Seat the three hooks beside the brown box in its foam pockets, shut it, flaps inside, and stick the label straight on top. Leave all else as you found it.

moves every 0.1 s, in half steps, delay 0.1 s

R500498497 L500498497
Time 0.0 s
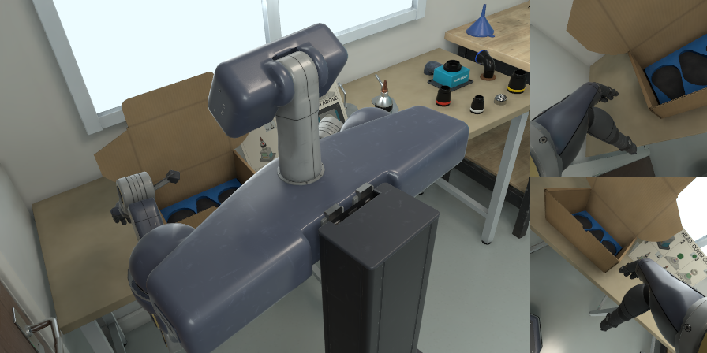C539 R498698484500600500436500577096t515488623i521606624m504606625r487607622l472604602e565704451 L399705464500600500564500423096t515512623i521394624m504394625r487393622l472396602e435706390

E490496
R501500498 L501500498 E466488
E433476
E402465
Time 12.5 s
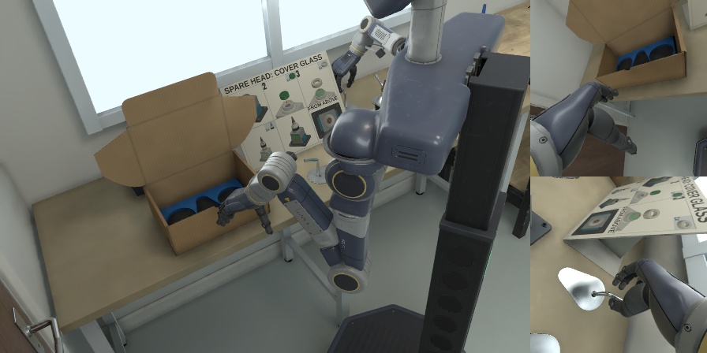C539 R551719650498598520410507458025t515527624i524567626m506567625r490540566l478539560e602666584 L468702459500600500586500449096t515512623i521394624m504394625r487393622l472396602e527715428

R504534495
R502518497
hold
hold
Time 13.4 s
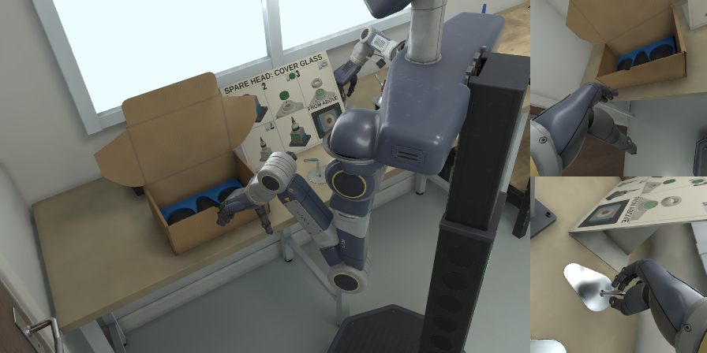C539 R552727650498598520410507458016t515531624i524562626m506562625r490540566l478539560e601669583 L468702459500600500586500449096t515512623i521394624m504394625r487393622l472396602e527715428

Rt500504500i500494500m500495500
Rt500505500i500494500m500495500
Rt500505500i500494500m500495500
Rt500500499i500496500m500494500
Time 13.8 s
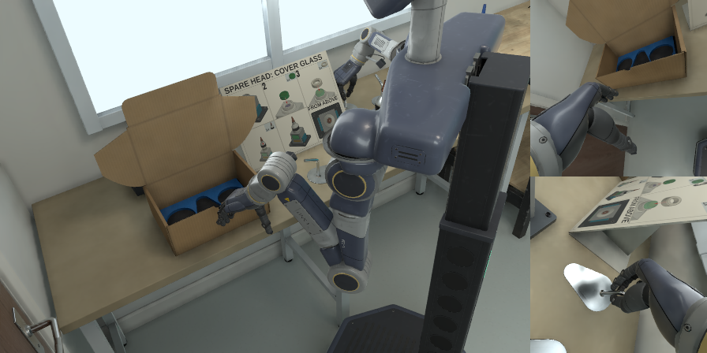C539 R552727650498598520410507458006t515535625i524555626m506557626r490540566l478539560e601669583 L468702459500600500586500449096t515512623i521394624m504394625r487393622l472396602e527715428

Rt500504499i499497499m500499499
Rt501508497i498496498m500498498r500501498l501501498
Rt501511497i498496498r500500497
Rl501501497
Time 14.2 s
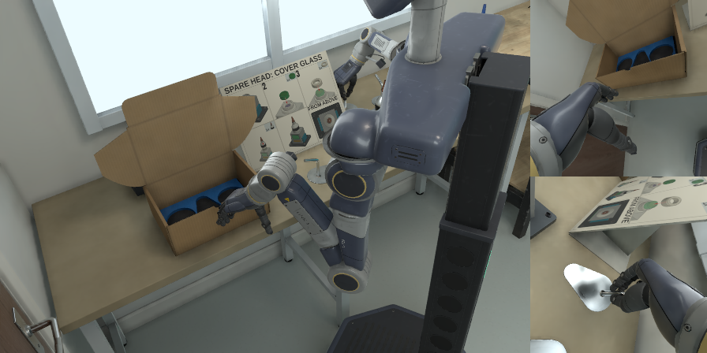C539 R552727650499598520410507458003t515536625i524553626m506554625r490540566l478539559e601669583 L468702459500600500586500449096t515512623i521394624m504394625r487393622l472396602e527715428

Ri499494498m500497499r500500497
R501494496r500500497l501500498
R501480496r500500497l500500498
R501464498
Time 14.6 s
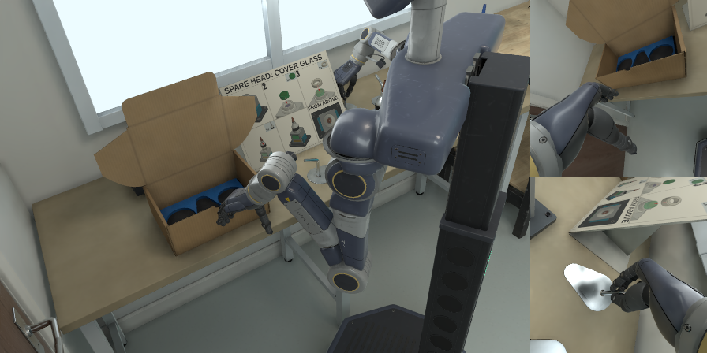C539 R552727650498598520410507458001t515538624i524553626m506554625r490540562l479540556e601669583 L468702459500600500586500449096t515512623i521394624m504394625r487393622l472396602e527715428

R501448498m500496498r500500497l500500498e514476505
R501438496
R501444496500502500500t501509497m500495497r500501497l500501498
R500458497t501511496i498494497l500501498
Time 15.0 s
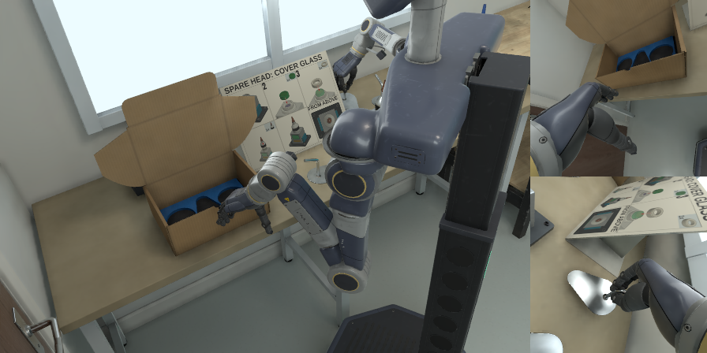C539 R552717650499598520410508458000t515538624i524552626m506554625r490540559l479540554e604665584 L468702459500600500586500449096t515512623i521394624m504394625r487393622l472396602e527715428

R500476497500500500500m499495497r500501498
Rr500501498l500501498
Ri498494498
Rm500495498r500501499
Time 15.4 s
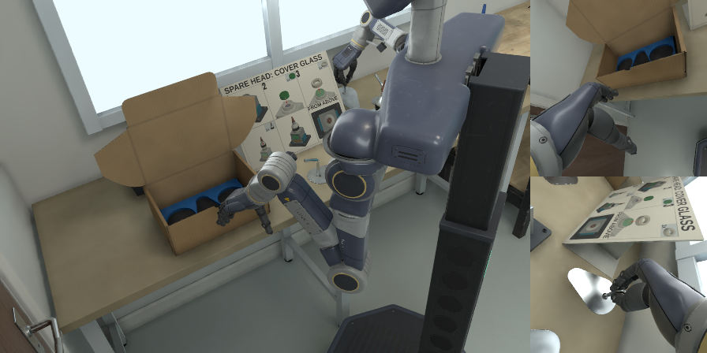C539 R552712650499598520409508458000t515539624i524552625m506554625r490541557l478541552e605664584 L468702459500600500586500449096t515512623i521394624m504394625r487393622l472396602e527715428

R502494497
R511478495r499502500
R517456493500502500500
R526432484500504500500
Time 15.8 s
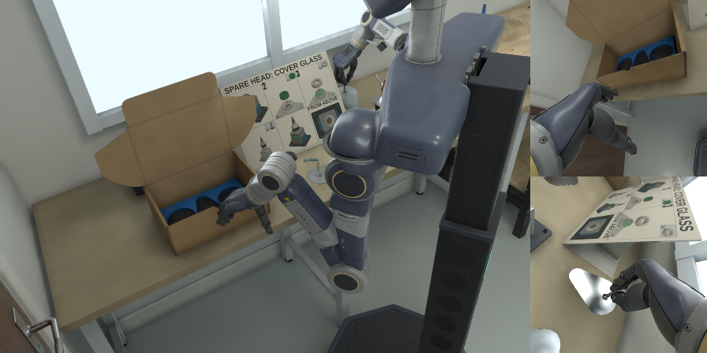C539 R553710650499598520409507458000t515539624i524553626m506554625r490542556l478542551e605663584 L468702459500600500586500449096t515512623i521394624m504394625r487393622l472396602e527715428

R533416475500506500500
R529406459500508500500e549476486
R519408447498506499500e549474484
R502416435498504499500
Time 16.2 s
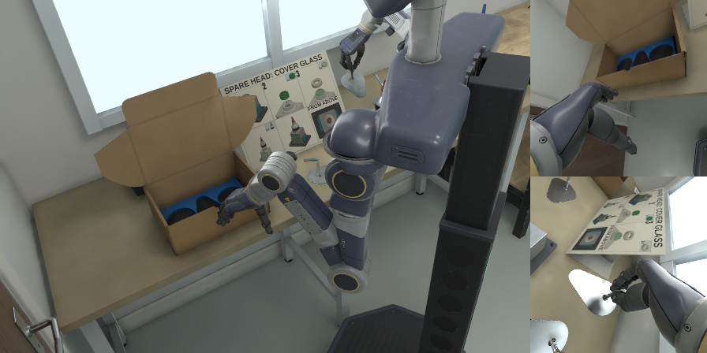C539 R559693645499598521408507462000t515539624i524553626m506554625r490543556l478542551e614659582 L468702459500600500586500449096t515512623i521394624m504394625r487393622l472396602e527715428

R486426423500504500500
R472438416
R462450413499502502500e518500488
R453462412e509498494
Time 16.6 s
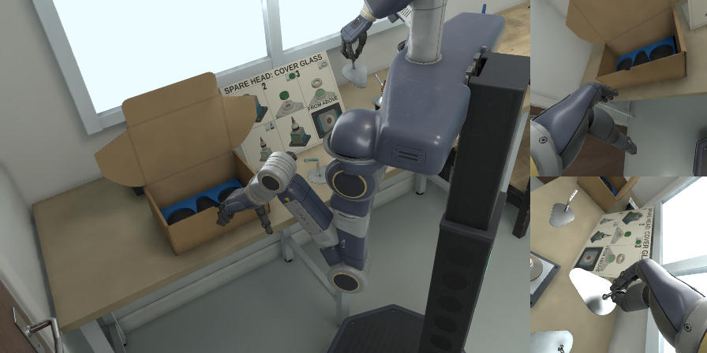C539 R556677629501598521407508465000t515539624i524553626m506554625r490543556l478542551e622658578 L468702459500600500586500449096t515512623i521394624m504394625r487393622l472396602e527715428

R447470410
R441476411
R440480412499498502500e489496509
R437482413
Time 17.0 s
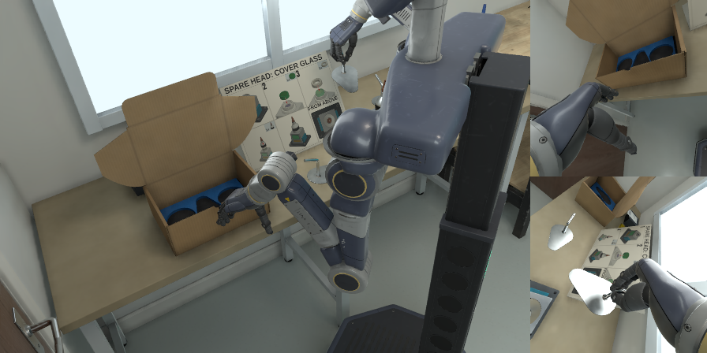C539 R543670608500598521406508465000t515539624i524553626m506554625r490543556l478542551e622658578 L468702459500600500586500449096t515512623i521394624m504394625r487393622l472396602e527715428

R437486413500498500500
R436488414500498500500e468492521
R433492415499498502500e461484523
R433494415499496502500e454482526
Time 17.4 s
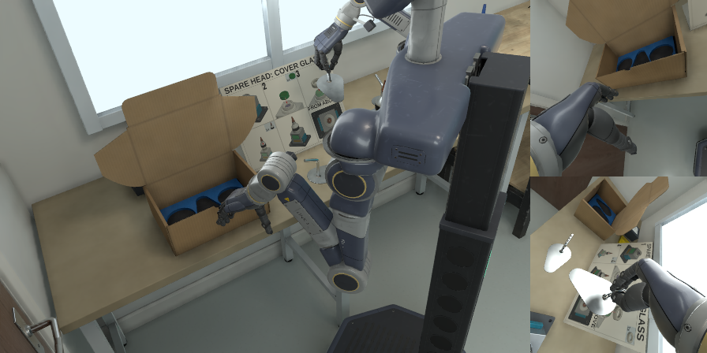C539 R530668592500598521407508464000t515539624i524553626m506554625r490543556l478542551e617656581 L468702459500600500586500449096t515512623i521394624m504394625r487393622l472396602e527715428

R432494416e443480528
R431496418e436478528
R432498416500498500500e430474526
R431498418500496500500e419476523
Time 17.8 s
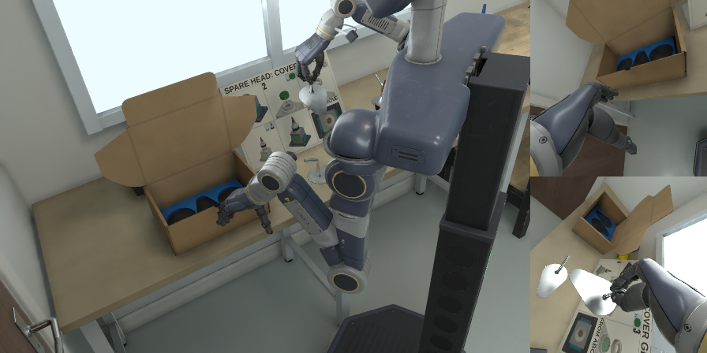C539 R515668574499598520408507463000t515539624i524553626m506554625r490543556l478542551e605651587 L468702459500600500586500449096t515512623i521394624m504394625r487393622l472396602e527715428

R428500418500496503500e409476516
R427502420500496503500e410478512
R429502421499496502500e406472504
R427504423
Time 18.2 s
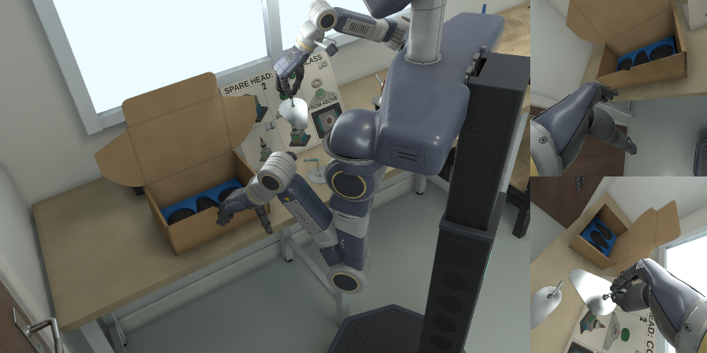C539 R499668556499598521409507460000t515539624i524553626m506554625r490543556l478542551e585645591 L468702459500600500586500449096t515512623i521394624m504394625r487393622l472396602e527715428

R426506424500496500500
R425508426502496501500
R423510429500496503500e404486472
R420514433500494503500e409490466
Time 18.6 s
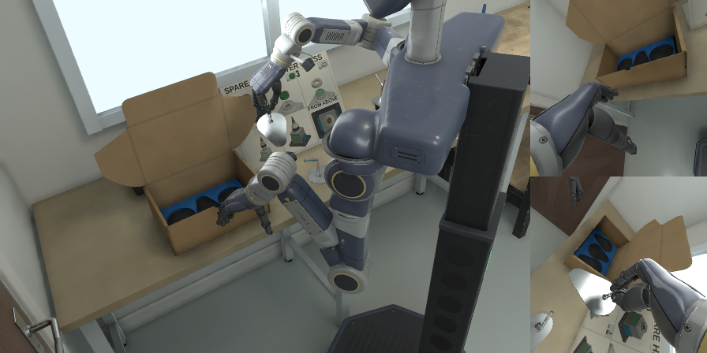C539 R482670540499598521410508458000t515539624i524553626m506554625r490543556l478542551e563641589 L468702459500600500586500449096t515512623i521394624m504394625r487393622l472396602e527715428

R419518439e412498461
R415526446499494502500e420506457
R416536459500494500500
R424556482500494500500
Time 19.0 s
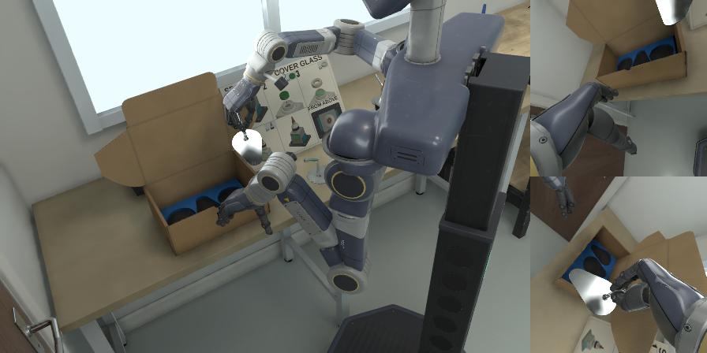C539 R463675527497598520412507454000t516539624i524553626m506554625r490543556l478542551e543640580 L468702458500600500586500449096t515512623i521394624m504394625r487393622l472396602e527715428

R437574502499494502500
R455588517499494502500e488546486
R475596524
R489598522
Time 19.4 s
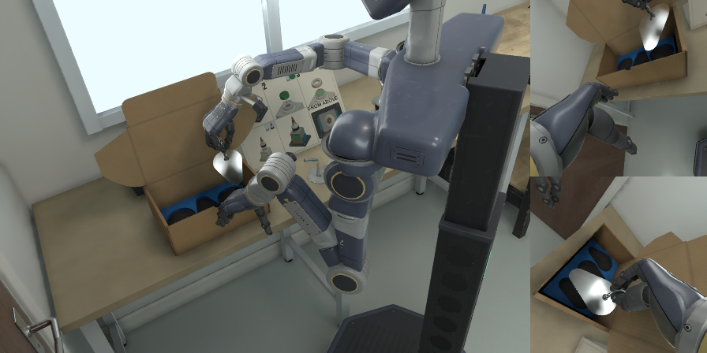C539 R448691525497598520414508450000t515539624i524553626m506554625r490543556l478542551e535647574 L467702458500600500586500449096t515512623i521394624m504394625r487393622l472396602e526715428

R495592516502498501500
R500572510e508534496
R503550502e505522496
R504524501e504512498
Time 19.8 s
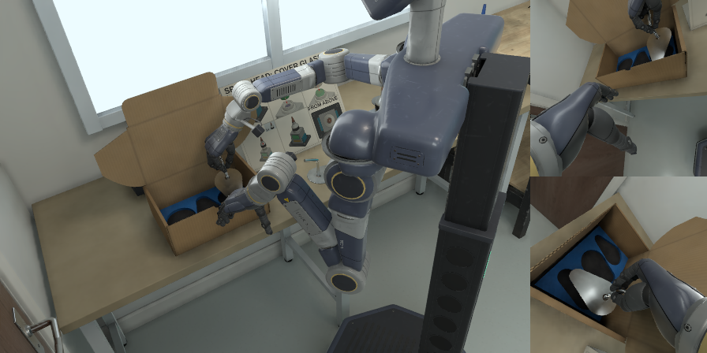C539 R446710528497598521414508449000t516539624i524553626m506554625r490543556l478542551e536658573 L468702458500600500586500449096t515512623i521394624m504394625r487393622l472396602e526715428

hold
hold
hold
hold
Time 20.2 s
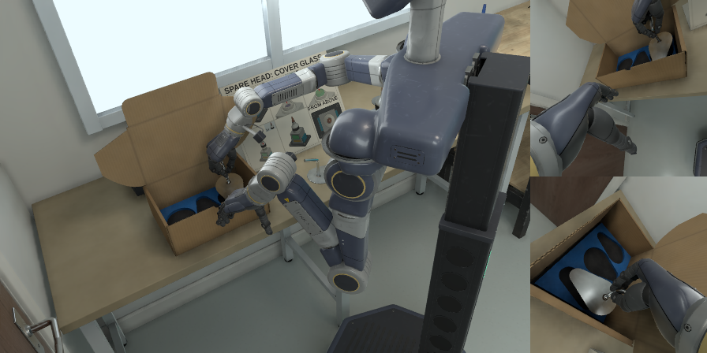C539 R446714529497598521414508449000t516539624i524553626m506554625r490543556l478542551e537659572 L468702458500600500586500449096t515512623i521394624m504394625r487393622l472396602e527715427

hold
R503498500
R504498501
hold
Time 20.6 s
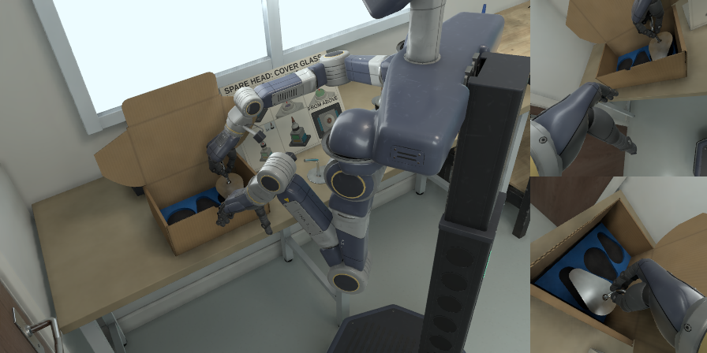C539 R446714529497598521414508449000t516539624i524553626m506554625r490543556l478542551e537659572 L468702458500600500586500449096t515512623i521394624m504394625r487393622l472396602e527715427

hold
hold
R500504493500486500500
R499510487499474502500
